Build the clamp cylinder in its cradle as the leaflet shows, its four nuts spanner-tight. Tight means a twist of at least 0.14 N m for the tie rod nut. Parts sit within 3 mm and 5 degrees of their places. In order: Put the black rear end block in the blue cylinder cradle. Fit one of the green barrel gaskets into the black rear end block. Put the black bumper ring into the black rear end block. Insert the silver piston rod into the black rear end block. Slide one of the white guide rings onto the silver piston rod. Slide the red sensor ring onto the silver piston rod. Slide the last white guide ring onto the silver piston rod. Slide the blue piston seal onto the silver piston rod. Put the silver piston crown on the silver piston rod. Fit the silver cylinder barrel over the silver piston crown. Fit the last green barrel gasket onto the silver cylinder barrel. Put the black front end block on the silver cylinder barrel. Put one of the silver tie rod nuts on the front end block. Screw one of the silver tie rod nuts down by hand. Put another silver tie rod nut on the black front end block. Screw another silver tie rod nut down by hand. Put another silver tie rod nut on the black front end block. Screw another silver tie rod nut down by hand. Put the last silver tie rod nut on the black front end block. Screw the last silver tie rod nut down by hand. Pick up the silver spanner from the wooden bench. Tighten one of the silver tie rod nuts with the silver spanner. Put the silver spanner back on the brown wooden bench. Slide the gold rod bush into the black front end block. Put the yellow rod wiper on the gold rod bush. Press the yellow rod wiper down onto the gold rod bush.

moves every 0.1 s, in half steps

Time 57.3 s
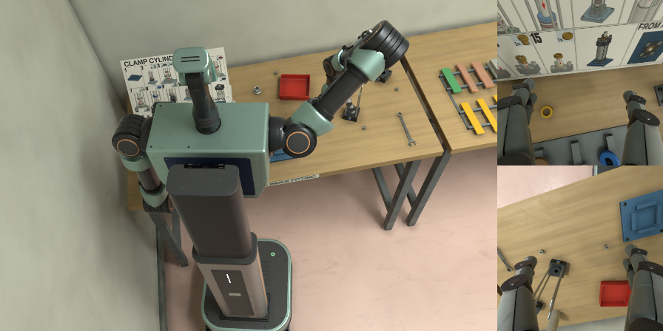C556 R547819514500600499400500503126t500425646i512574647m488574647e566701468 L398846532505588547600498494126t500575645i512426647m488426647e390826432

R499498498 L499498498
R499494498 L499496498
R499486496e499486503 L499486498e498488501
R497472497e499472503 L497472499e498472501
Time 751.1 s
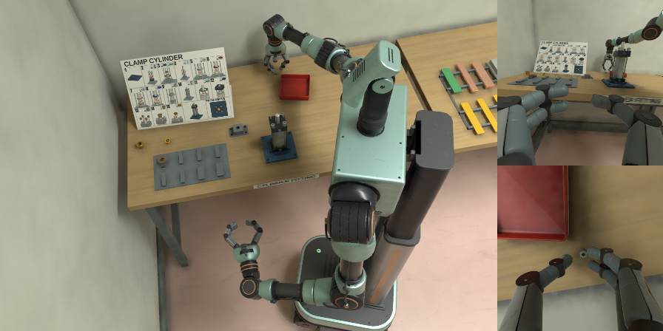C556 R497854610501600499400501498022t500480645i512518647m488519647e546785549 L460849418485491598599498515029t500524629i512477631m488477631e541824349

hold
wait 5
R501498497
R501500497
R499504498
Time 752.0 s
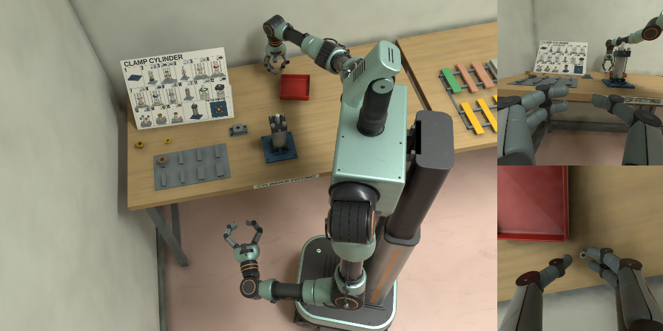C556 R497855609501600499400501499022t500480645i512518647m488519647e546785549 L460849418485491598599498515029t500524629i512477631m488477631e541824349

R499506498
R500506500t500501500i500499500m500499500
R500508500
R500508500
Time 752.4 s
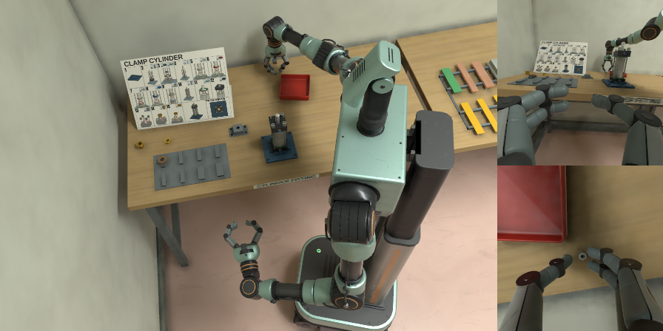C556 R497857610501600499400501498021t500481645i512518647m488518647e544785549 L460849418485491598599498515029t500524629i512477631m488477631e541824349

R502510499t500501500
R502508499
R502508499t500501500i500499500m500499500
R500506500
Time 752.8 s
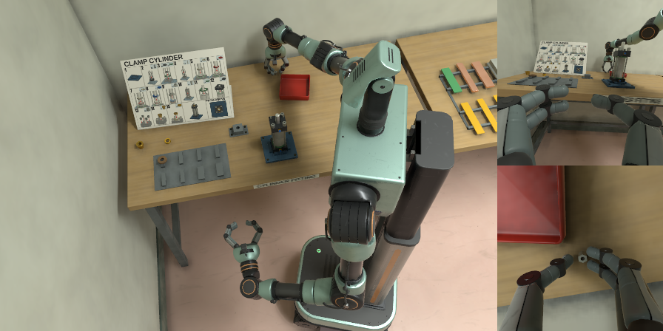C556 R497859610501600499400501498019t500482645i512518647m488518647e542785548 L460849418485491598599498515029t500524629i512477631m488477631e541824349

hold
R501498497500498500500
hold
hold
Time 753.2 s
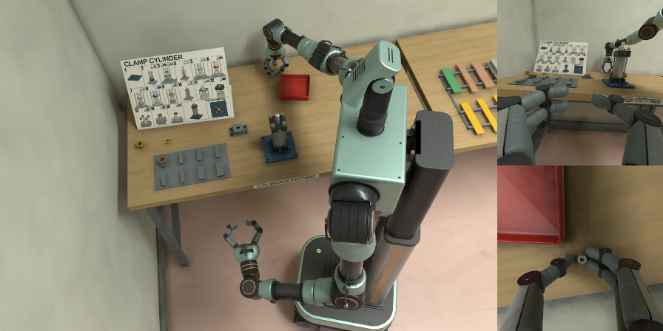C556 R497860610501600499400501498018t500482645i512517647m488517647e541785548 L460849418485491598599498515029t500524629i512477631m488477631e541824349

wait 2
Rt500501500i500499500m500498500
Rt500504499i500496499m500496499
Rt500501500i500499500m500499500
Rt500503499i500497499m500497499
Rt500499500i500499500m500499500
Rt500503499i500497499m500497499
Rt500505499i500496499m500496499
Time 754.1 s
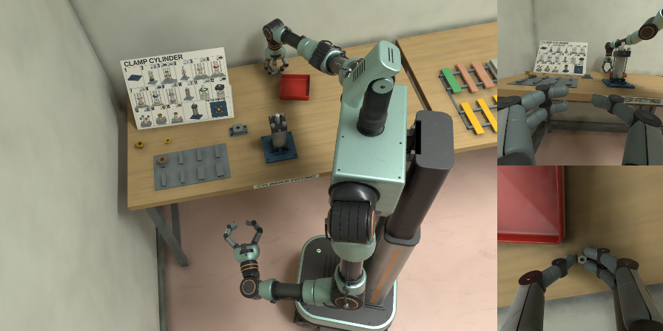C556 R497860610501600499400501498012t500485645i512514646m488513646e541785548 L460849418485491598599498515029t500524629i512477631m488477631e541824349

hold
Rt500502501i500497501m500497501
Rt500497502i500497501m500497501
Ri500497501m500500501
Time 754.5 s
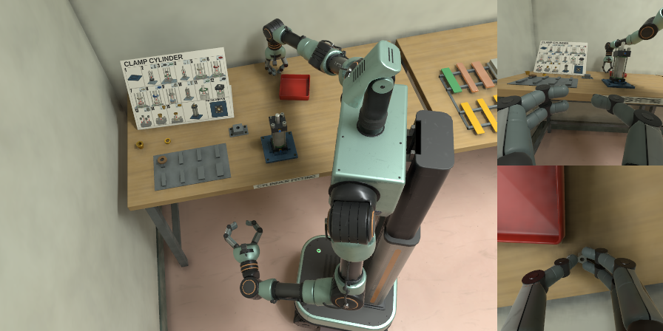C556 R497860610501600499400501498006t500488645i512510647m488510647e541785548 L460849418485491598599498515029t500524629i512477631m488477631e541824349

R501498497i500495500m500502500
Rt500503499i500499499m500498499
Rt500507497i500497498m500495498
Rt500505498i500499499m500496499
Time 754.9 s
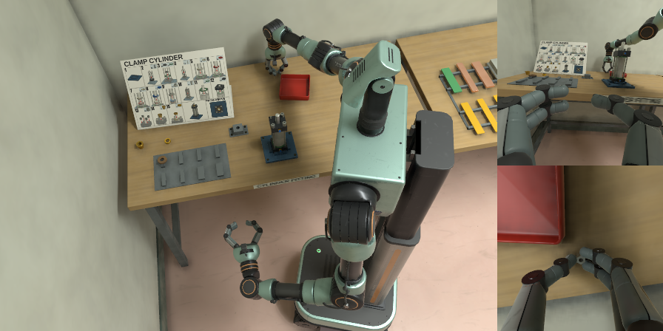C556 R497860610501600499400501498005t500487645i512508646m488510646e541785548 L460849418485491598599498515029t500524629i512477631m488477631e541824349

Rt500504499i500498499m500496499
hold
Ri500497499
hold
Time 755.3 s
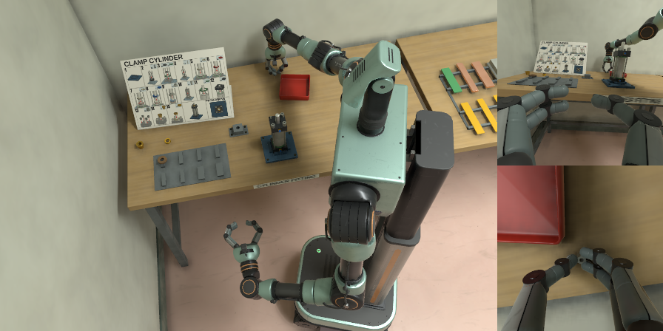C556 R497860610501600499400501498003t500488645i512508646m488509646e541785548 L460849418485491598599498515029t500524629i512477631m488477631e541824349

R501494497 L501496497
R501486497e502492499 L501488497e498492501
R503474497t500504498e502478499 L501478497e498478501
R503462497m500496499e500464500 L501464497e498464501
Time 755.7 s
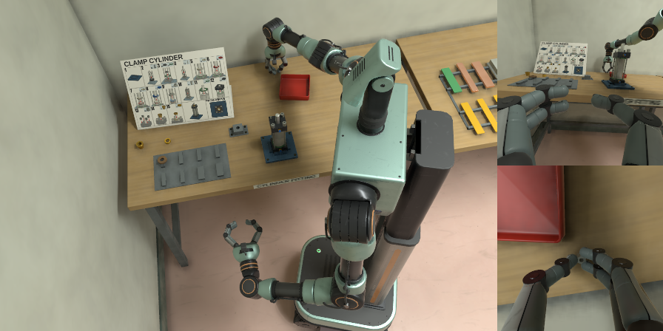C556 R497858610501600499400501498003t500488645i512508646m488509646e541783548 L460846418485491598599498515029t500524629i512477631m488477631e542822349

R503452497e502458499 L501454497e500458500
R501442497e505456502 L501444497e503456497
R501446497e505456502 L501448497e502456499
R501452497i500497499m500496498e500456500 L501454497e500456500
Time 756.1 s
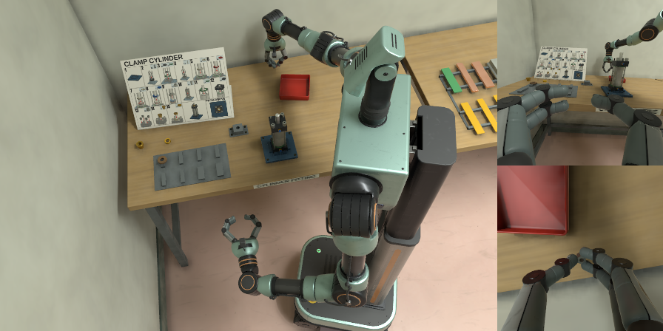C556 R497847610501600499400501498003t500488645i512508646m488509647e543774548 L460836418485491598599498515029t500524629i512477631m488477631e542813348

R501456497e497458499 L501458497e499458503
R501458497e497458499 L502458499e499460503
R501458497e498460501 L502458499e499460503
R501454497e500458500 L501456497e498458501
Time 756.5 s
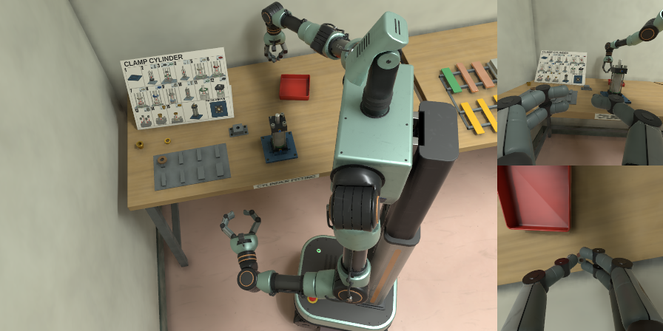C556 R497840610501600499400501498003t500488645i512507646m488508646e542765548 L460829418485491598599498515029t500524629i512477631m488477631e542804348

R501458497e497460499 L503460497e498460501
R503458497e497458499 L503460497e498458501
R502456495e500458500 L501460497e498458501
R501452497e500456500 L501456497e496456501
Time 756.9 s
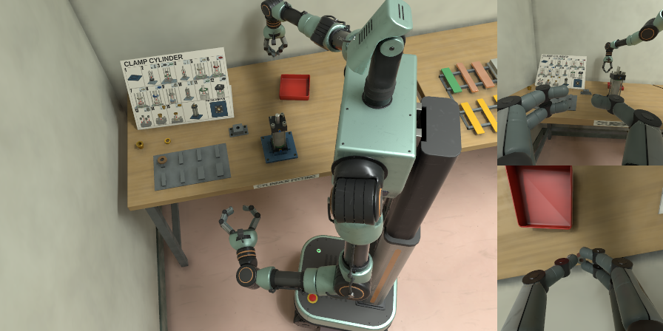C556 R497830610501600499400501498003t500488645i512507646m488508646e542757548 L460819418485491598599498515029t500524629i512477631m488477631e542796348

R501454497e497456499 L501456497e498456501
R501458497e497458499 L501458497e498458501
R501460497e496458499 L501462497e497458503
R501470497e490462497 L501472497e495462504
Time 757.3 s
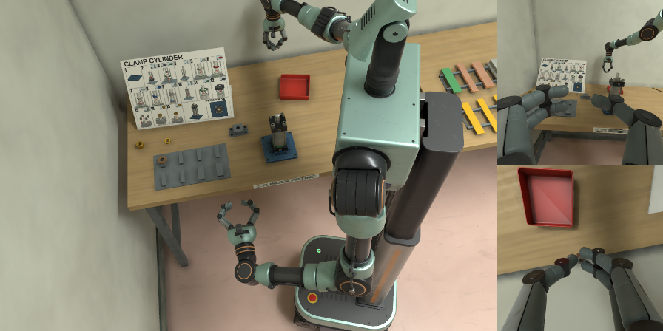C556 R497821610501600499400500498003t500488645i512507646m488508646e542748548 L460810418485491598599498515029t500524629i512477631m488477631e542787348

Re493478498 L501486497e495478504
Le497494503
hold
hold
